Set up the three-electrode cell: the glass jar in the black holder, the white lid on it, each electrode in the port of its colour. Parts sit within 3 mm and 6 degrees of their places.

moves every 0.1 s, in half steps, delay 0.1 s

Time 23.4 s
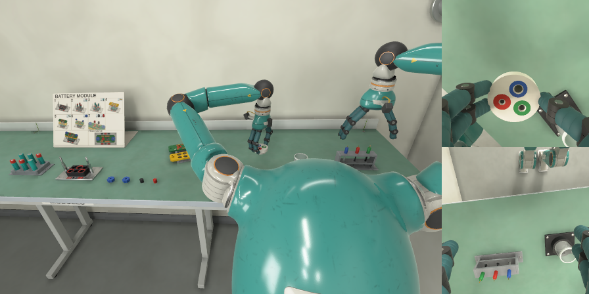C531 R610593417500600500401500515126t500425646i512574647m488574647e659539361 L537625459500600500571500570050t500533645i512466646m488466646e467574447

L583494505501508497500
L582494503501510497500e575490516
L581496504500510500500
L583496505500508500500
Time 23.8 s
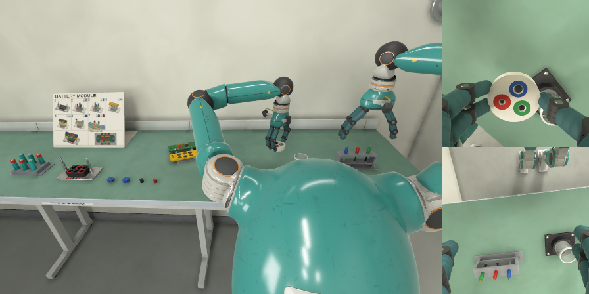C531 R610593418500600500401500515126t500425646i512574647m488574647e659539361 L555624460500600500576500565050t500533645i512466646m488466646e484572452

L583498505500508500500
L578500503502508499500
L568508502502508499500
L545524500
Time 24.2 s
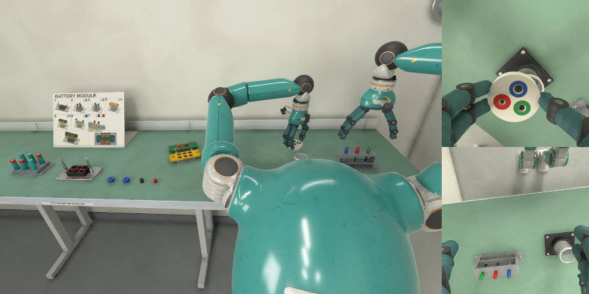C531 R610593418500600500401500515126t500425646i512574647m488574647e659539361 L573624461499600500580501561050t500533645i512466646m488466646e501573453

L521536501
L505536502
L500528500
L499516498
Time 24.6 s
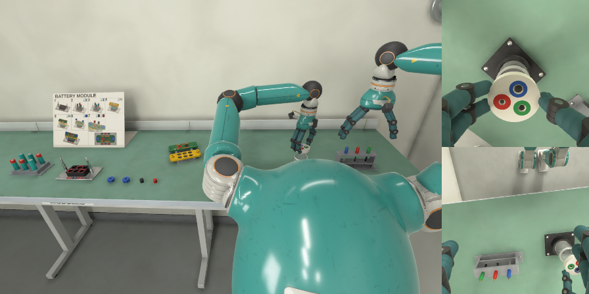C531 R610593418500600500401500515126t500425646i512574647m488574647e659539361 L577630461499600500580500560050t500533645i512466646m488466646e503576453

hold
hold
hold
L498502501
L498504501
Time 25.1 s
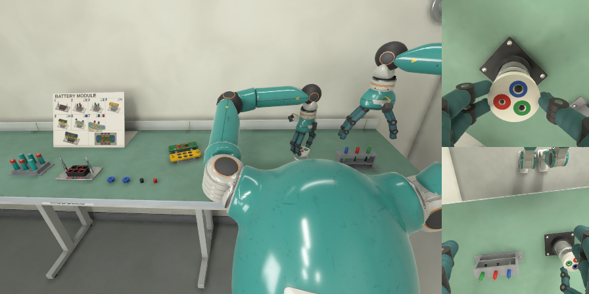C531 R610593417500600500401500515126t500425646i512574647m488574647e659539361 L577632461500600500580500560050t500533645i512466646m488466646e503577454

L498506501
L498508501
L498510501
L498510501
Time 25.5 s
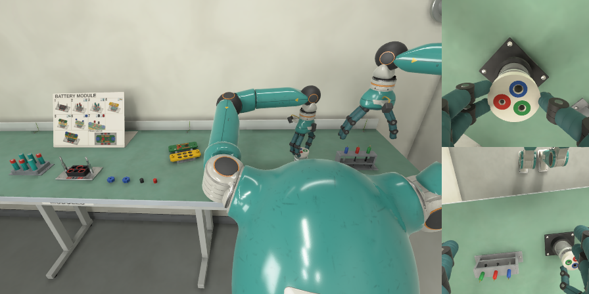C531 R610593417500600500401500515126t500425646i512574647m488574647e659539361 L576634461500600500580500560050t500533645i512466646m488466646e502578454

L500510500
L500510500
L500508500
L500506500
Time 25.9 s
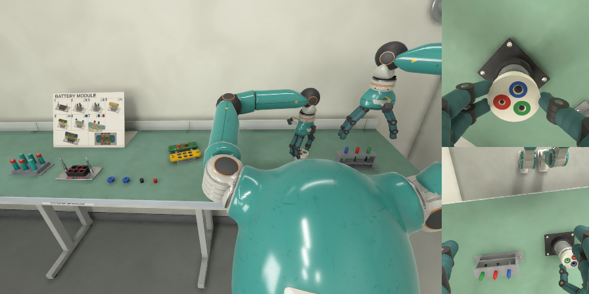C531 R610593417500600500401500515126t500425646i512574647m488574647e659539361 L576635462500600500580500560050t500533645i512467646m488466646e502579454

hold
hold
hold
L499502498
hold
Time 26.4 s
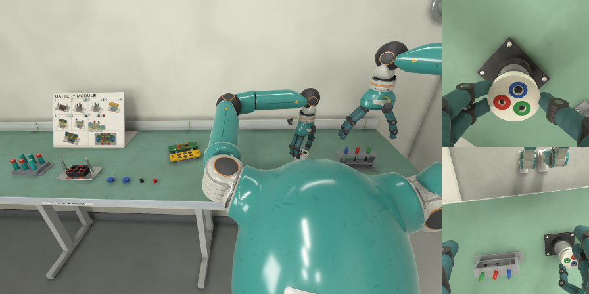C531 R610593417500600500401500515126t500425646i512574647m488574647e659539361 L576636461500600501580500560050t500533645i512467646m488466646e502579454

L500502500
hold
hold
L500500500497500499500
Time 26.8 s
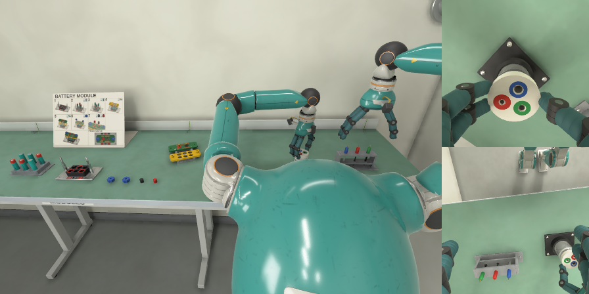C531 R610593417500600500401500515126t500425646i512574647m488574647e659539361 L576635461500600501580500560050t500533645i512467646m488466646e502579454

L500500500495500498500
L500498500495500498500
L500498500495500498500
L500498500
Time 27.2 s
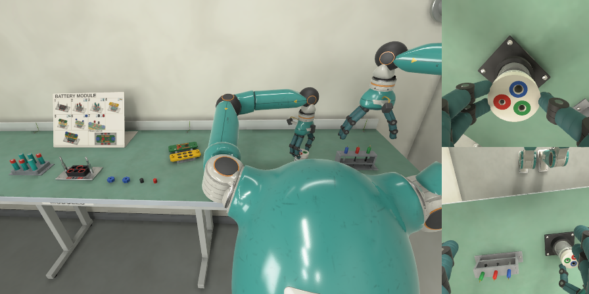C531 R610593418500600500401500515126t500425646i512574647m488574647e659539361 L576635461501600498580501560050t500533645i512467646m488467646e502579454

hold
hold
hold
L500500500503500501500
L501502497
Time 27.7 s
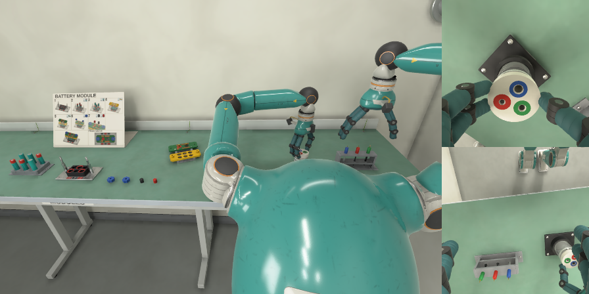C531 R610593417500600500401500515126t500425646i512574647m488574647e659539361 L576635461501600497580501560050t500533645i512467646m488467646e501580454

L501504497505500502500
L499506498505500502500
L499506498
L500508500
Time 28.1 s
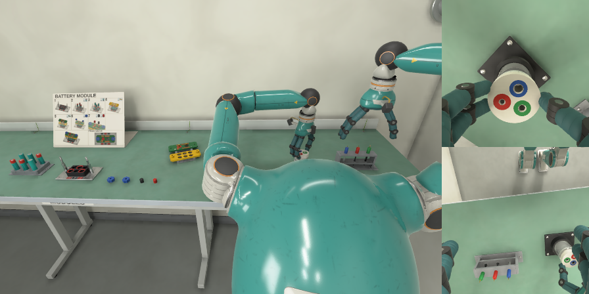C531 R610593417500600500401500515126t500425646i512574647m488574647e659539361 L576636461500600500580500560050t500533645i512467646m488467646e502579454

hold
hold
hold
L498502501498500501500
L498502501497500499500
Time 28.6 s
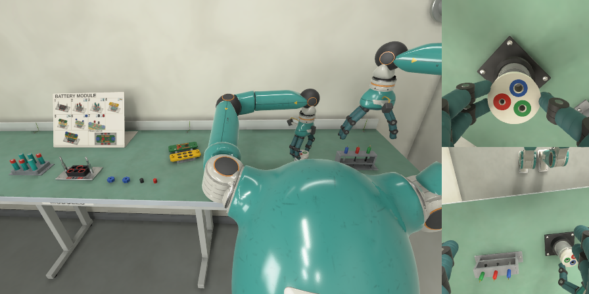C531 R610593417500600500401500515126t500425646i512574647m488574647e659539361 L576636461501600500580500560050t500534645i512467646m488467646e502579454

L498500501496500497500
L500498500496500497500
L500496500496500497500
L500496500496500497500
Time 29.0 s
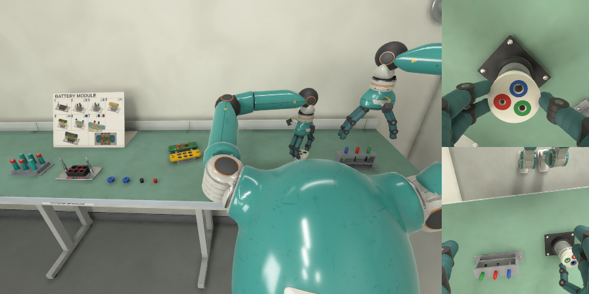C531 R610593417500600500401500515126t500425646i512574647m488574647e659539361 L576636461502600498580500560050t500534645i512467646m488467646e501580455

hold
hold
L499498503
L497498504
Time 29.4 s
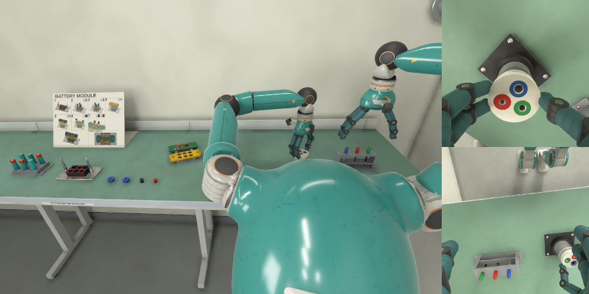C531 R610593417500600500401500515126t500425646i512574647m488574647e659539361 L576635461503600496580500560050t500534645i512467646m488467646e500580455

L499500503
L500504500
L500506500
L500508500
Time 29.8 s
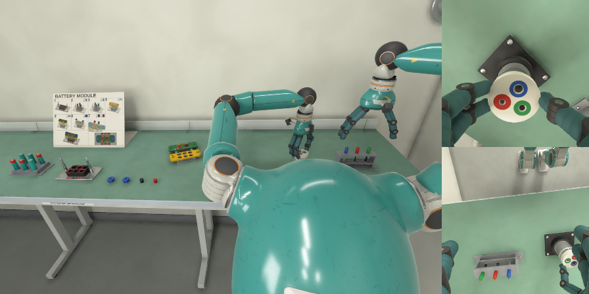C531 R610593417500600500401500515126t500425646i512574647m488574647e659539361 L576636462503600496580500560050t500534645i512467646m488467646e500580455

hold
hold
hold
L502500499503500501500
L501502497504500504500
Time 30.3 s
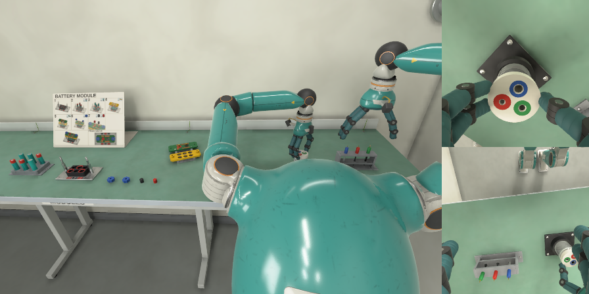C531 R610593417500600500401500515126t500425646i512574647m488574647e659539361 L576637462503600496580500560050t500534645i512467646m488467646e500581455

L503504496504500504500
L501506497504500504500
L499506498
L500506500
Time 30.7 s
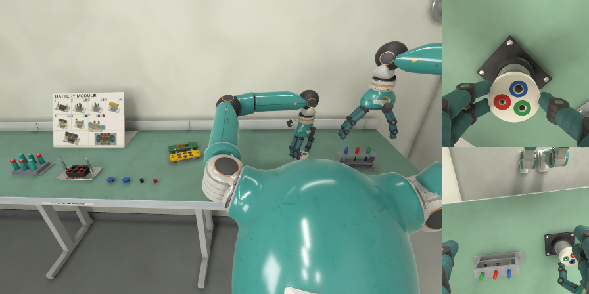C531 R610593417500600500401500515126t500425646i512574647m488574647e659539361 L576638461500600499580500560050t500534645i512467646m488467646e502580455

L500506500
L502508499500500500500
hold
hold
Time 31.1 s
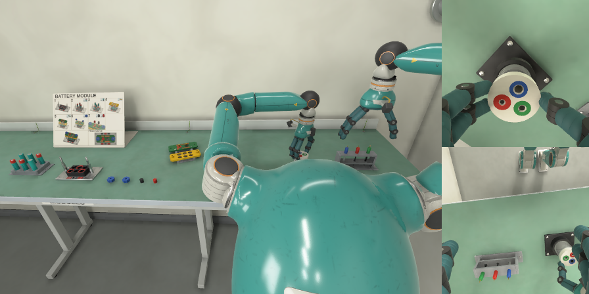C531 R610593417500600500401500515126t500425646i512574647m488574647e659539361 L576638461500600500580500560050t500534645i512467646m488467646e502580455

Lt500486497i500511498m500510499
L500506500t500495500i500504500m500503500
L500504500t500501500i500499500m500499500
L500502500t500502500i500498500m500498500
Lt500503500i500497500m500497500
L500500500t500504500i500496500m500496500
L500498500t500513500i500488500m500488500
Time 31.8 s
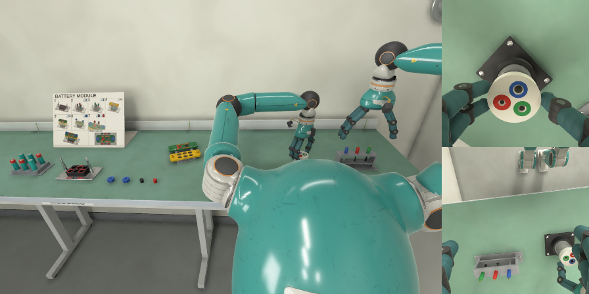C531 R610593417500600500401500515126t500425646i512574647m488574647e659539361 L576638461500600500580500560056t500536645i512464646m488464646e502580455

L500492500t500515500i500486500m500486500
L500484500t500512500
L500472500
L498460501
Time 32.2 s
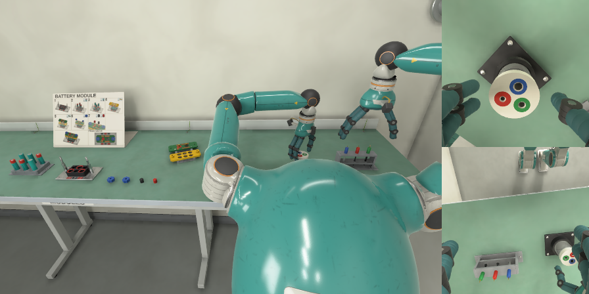C531 R610593417500600500401500515126t500425646i512574647m488574647e659539361 L576636461500600500580500560083t500551646i512451647m488451647e502580454

L496452500
L487450500500494500500e489470492
L472454503500488500500e478466491
L454466507500478500500e459476494
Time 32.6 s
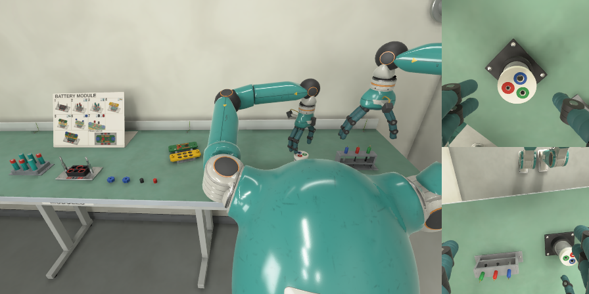C531 R610593417500600500401500515126t500425646i512574647m488574647e659539361 L574625461500600500578500562085t500552646i512450647m488450646e501575453

L440480510500470500500
L432488512500468500500
L429492511500468500500
L429492511498468501500
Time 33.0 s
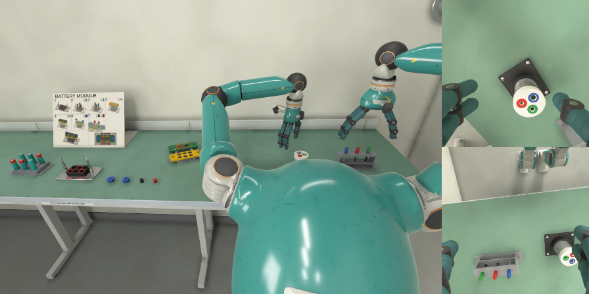C531 R610593418500600500401500515126t500425646i512574647m488574647e659539361 L561621463500600500564499577085t500552646i512450646m488450646e490571452

L429492511498468501500
L429492511500468500500
L429492511501468502500
L431492510498468501500
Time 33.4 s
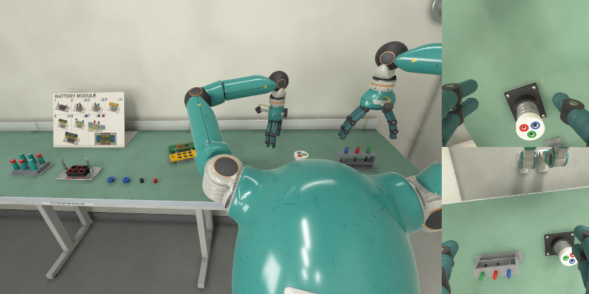C531 R610593417500600500401500515126t500425646i512574647m488574647e659539361 L544619466500600501540499591085t500552646i512450646m488450646e472570448

L436490510498468501500
L442490509500472500500
L451490509501476502500e462490479
L463494507500482500500
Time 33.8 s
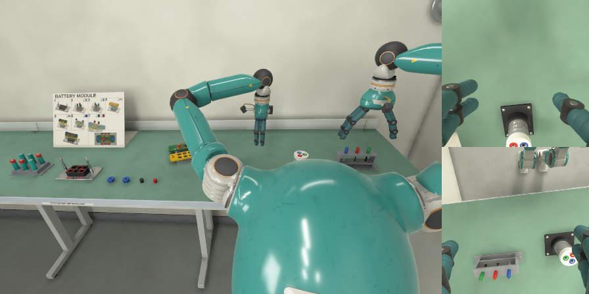C531 R610593417500600500401500515126t500425646i512574647m488574647e659539361 L533617467501600500522500597085t500552646i512450646m488450646e463570444

L476494505500488500500
L487498502
hold
hold
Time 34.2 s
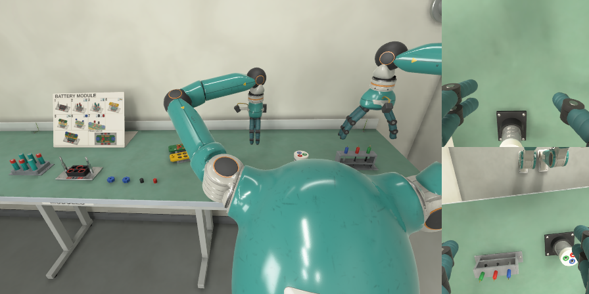C531 R610593417500600500401500515126t500425646i512574647m488574647e659539361 L528616468500600500515500599085t500552646i512450646m488450646e459569442

R513502507500492500500t500504500i500496500m500496500e514512511
R525502514500482500500t500512500i500488500m500488500e527524518
R531504518500480500500e526524516
R532504520500480500500t500510499i500489499m500489499
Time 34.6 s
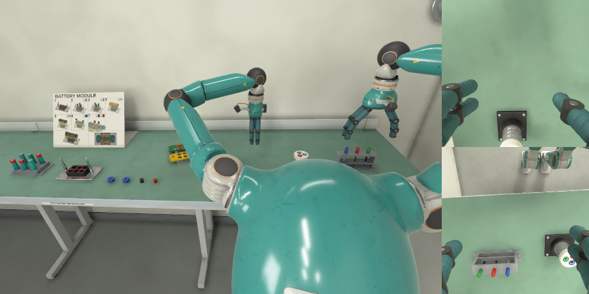C531 R613593419500600500400500507116t500433646i512566647m488566647e662542363 L528617468500600500515500599085t500552646i512450646m488450646e459569442

R532504520500480500500t500507499i500490499m500490499
R532506520500480500500t500506500i500489500m500489500
R532506520500480500500t500506500i500488500m500488500
R531504518500478500500t500506500i500487500m500487500
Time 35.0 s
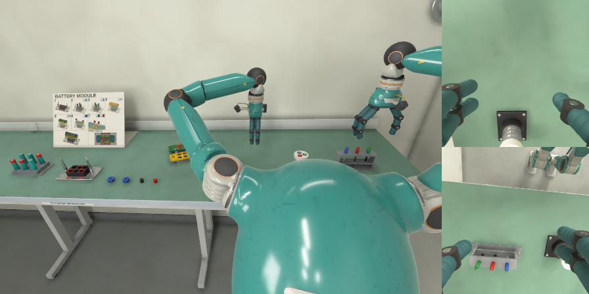C531 R621595424499600500400499490091t500443646i512552647m488552647e666546365 L528616468500600500515500599085t500552646i512450646m488450646e459569442

R531502518502478499500t500507500i500488500m500488500
R527502518502482499500t500508500i500488500m500488500
R517502512499490498500t500509500i500488500m500488500
R506500504500496500500t500509500i500488500m500488500
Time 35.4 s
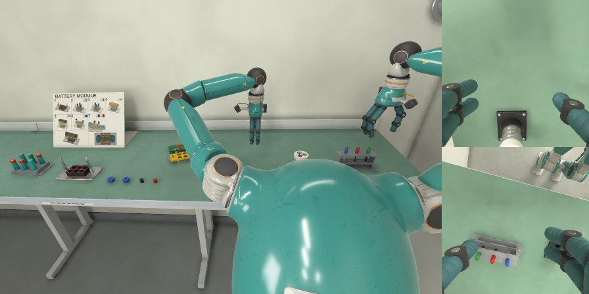C531 R626595427500600500402500478072t500450646i512539647m488539647e668548366 L528616468500600500515500599085t500552646i512450646m488450646e459569442

Rt500509500i500488500m500488500
Rt500509500i500488500m500488500
Rt500512500i500489500m500489500
Rt500512500i500495500m500495500
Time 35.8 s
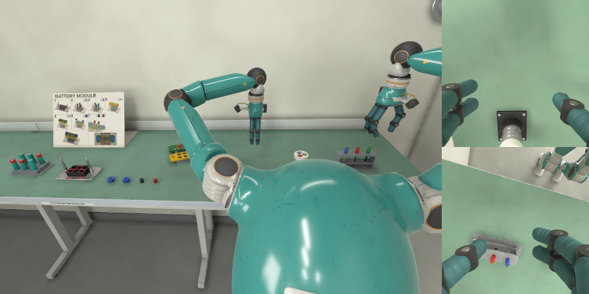C531 R627595428499600500403500477044t500462646i512524647m488524647e669548366 L528616468500600500515500599085t500552646i512450646m488450646e459569442

Rt500512500i500496500m500496500
R503500501t500512500
R510498502t500503499i500496499m500496499
R517496503503502501500t500509497i500491497m500491497
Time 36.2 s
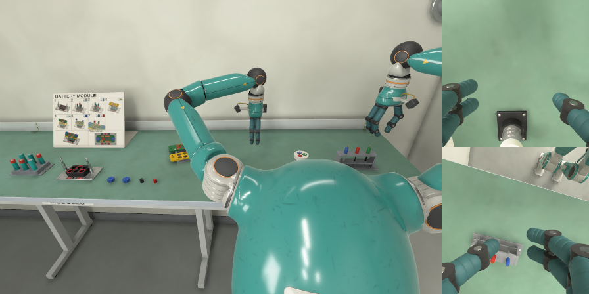C531 R627595428500600500403500477028t500475646i512520647m488520647e669548366 L528616468500600500515500599085t500552646i512450646m488450646e459569442

R523496502506502504500t500503500i500498500m500498500e512510485
R530496503506500504500t500510498i500495499m500495499e514510479
R535496503506500504500t500500502i500505502m500505502e517514480
R540496504505500506500t500499501i500504501m500504501e521518480
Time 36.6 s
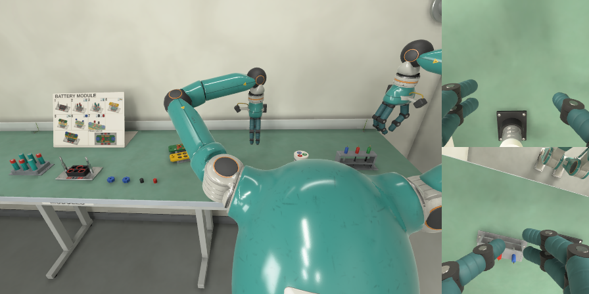C531 R633594428497600504403498478016t500482644i512515645m488515645e671550363 L528616468500600500515500599085t500552646i512450646m488450646e459569442

R545498504506500508500e522524478
R547500503508500507500e524528477
R549504504509498509500e528534479
R548508507509496509500e528536484 L500498500500498500500
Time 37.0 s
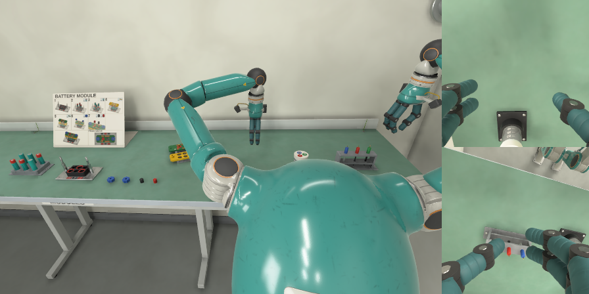C531 R643594430490599510403493477023t500479645i512520647m488520647e678557358 L528616468500600500515500599085t500552646i512450646m488450646e459569442

R547516510507496510500e528540488
R544520512507494510500e528544493
R540524513507490510500e528546497
R535530516505486511500e527550504
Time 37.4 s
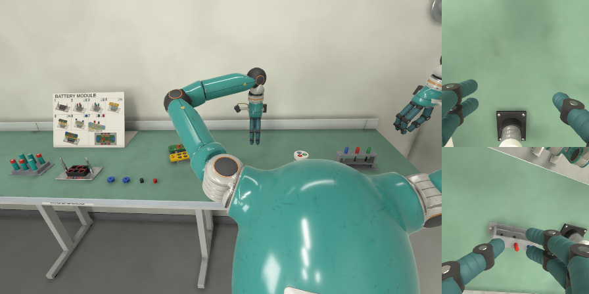C531 R653598432482597515405487472023t500479645i512520647m488520647e684567356 L528616468500600500514500599085t500552646i512450646m488450646e459569442

R526536521505484511500e525550514
R515540526504482509500
R506540530504478509500e517548529
R499544534504476507500e513544538
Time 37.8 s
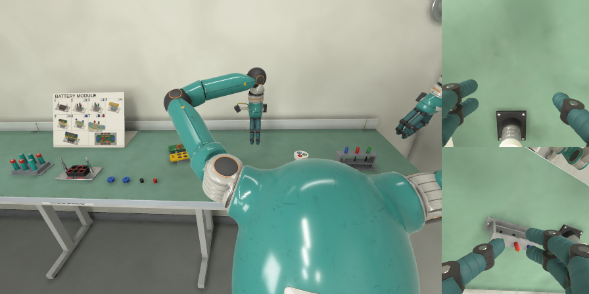C531 R656605437473595516410481460023t500479645i512520647m488520647e688575359 L528616468500600500514500599085t500552646i512450646m488450646e459569442

R487540540504472504500e509542549
R479540542504470503500e505536554
R469538545503468501500e498526559
R462536544504468498500e494520559
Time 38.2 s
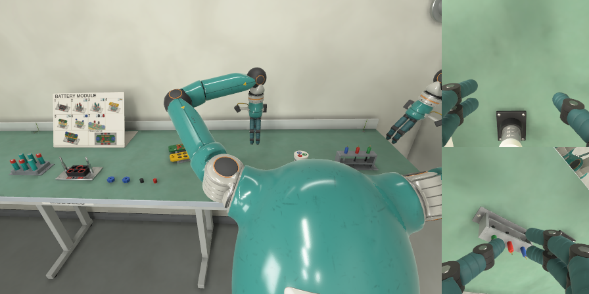C531 R653613445467594511422479442023t500479645i512520647m488520647e690584369 L528616468500600500514500599085t500552646i512450646m488450646e459569442

R457532544504466496500e489512562
R455528540503466492500e483504564
R452520538502466490500e480498562
R453516535504466489500e476490559
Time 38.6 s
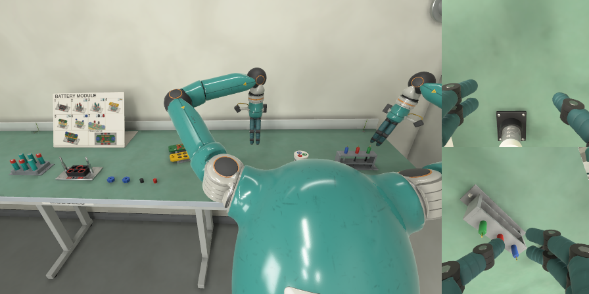C531 R644620454469595504438483423023t500479645i512520647m488520647e687587383 L528616468500600500514500599085t500552646i512450646m488450646e459569442

R456512533503466487500e472484556
R457510531504468485500e470480556
R460506527504470485500e471480548
R465502524504472485500e470474542
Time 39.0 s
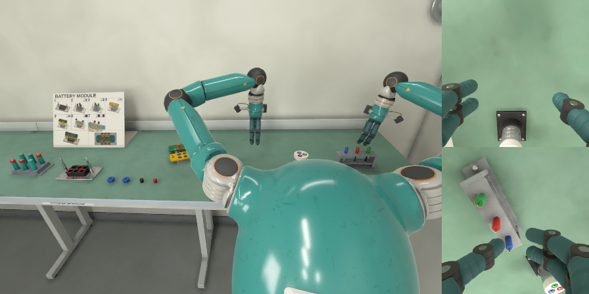C531 R634623461478598499458490410023t500479645i512520647m488520647e682584395 L528616468500600500514500599085t500552646i512450646m488450646e459569442

R471500522503476483500e471470535
R476498519503478483500e472472530
R479496515504480485500e476476523
R484496513503484487500e479478517
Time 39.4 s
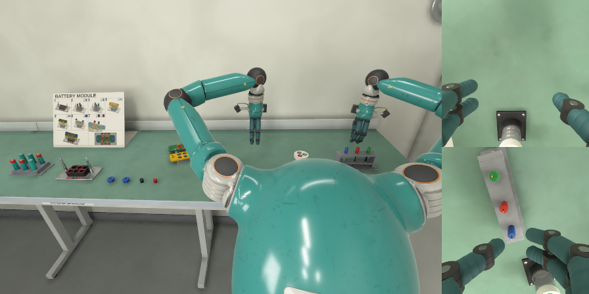C531 R628623465491600499476496403023t500479645i512520647m488520647e674577405 L528617468500600500514500599085t500552646i512450646m488450646e459569442

R488494511503486487500e480478514
R489494510502488490500e485482510
R492496506501492493500e488490511
R496498504502496495500e493490504
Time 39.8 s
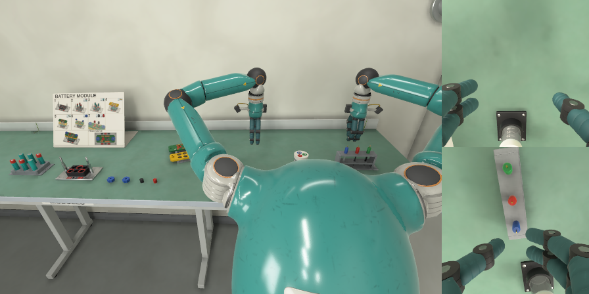C531 R626621467499600499484499401023t500479645i512520647m488520647e670574408 L528616468500600500514500599085t500552646i512450646m488450646e459569442

hold
hold
hold
R500506500
R501514502t500506498i500495499m500495499
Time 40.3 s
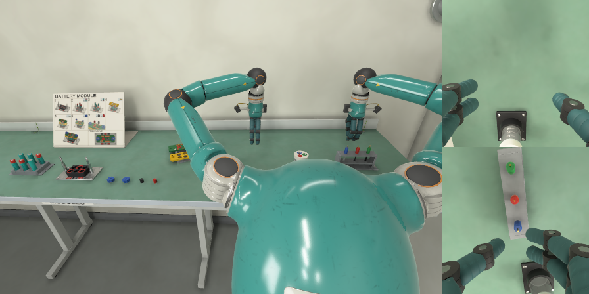C531 R626622468500600500485500401023t500479645i512520647m488520647e670573408 L528617468500600500514500599085t500552646i512450646m488450646e459569442

R503522501t500503500i500497500m500497500
R502530499t500506498i500495498m500495498
R501536497t500513495i500490496m500490496
R499540498t500502500i500498500m500498500
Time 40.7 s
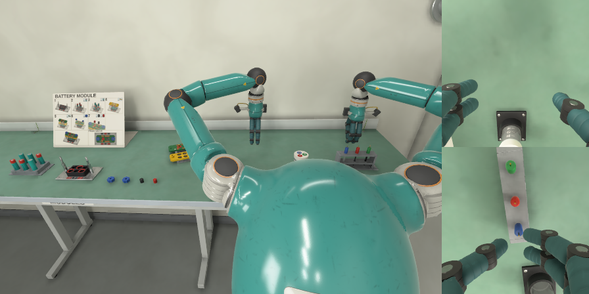C531 R626627468500600500484500401014t500484644i512516646m488516646e671575408 L528617468500600500514500599085t500552646i512450646m488450646e459569442

R499540498t500506498i500495499m500495499
R499534498t500493504i500505503m500505503
R500524500
R500516500
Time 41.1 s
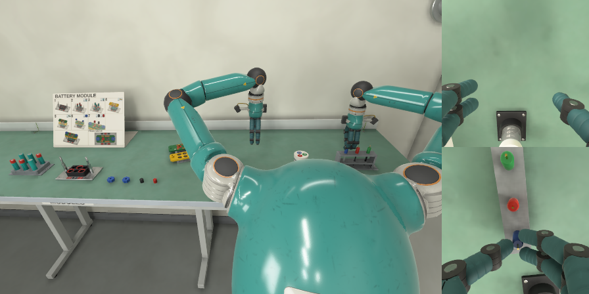C531 R626634467500600500485500401005t500489643i512512645m488512645e671578408 L528617468500600500514500599085t500552646i512450646m488450646e459569442

R500510500t500497501
hold
hold
hold
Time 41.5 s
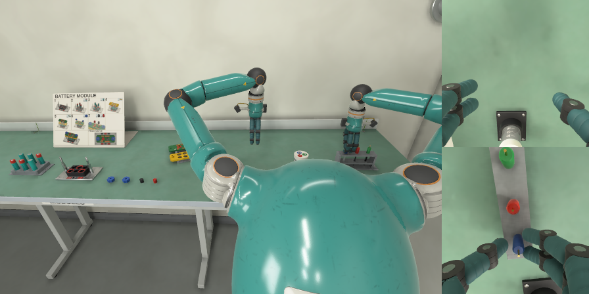C531 R626636467500600500484500401015t500483646i512516647m488516647e672579408 L528617468500600500514500599085t500552646i512450646m488450646e459569442

Rt500506500i500495500m500495500
R498500501
Ri500494500m500494500
Rt500506500i500494500m500494500
Rt500506500i500494500m500494500
